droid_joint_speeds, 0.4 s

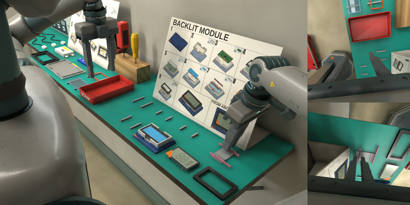R joints 90 7 -89 90 -84 75 -22, 561 146 28, -7 28 -96, -97 -24 0, 14. L joints -60 82 89 127 105 -115 -45, 320 541 147, 0 0 -100, 97 23 0, 70. Torso joints 606. Camera 90 -356 550, 37 78 -50, 90 -43 -1

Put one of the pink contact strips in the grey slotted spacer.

[-0.01, -0.01, 0.00, -0.01, -0.01, 0.00, 0.00, 0.89, 0.00, 0.00, 0.00, 0.00, 0.00, 0.00, 0.00, 0.45, 0.000]
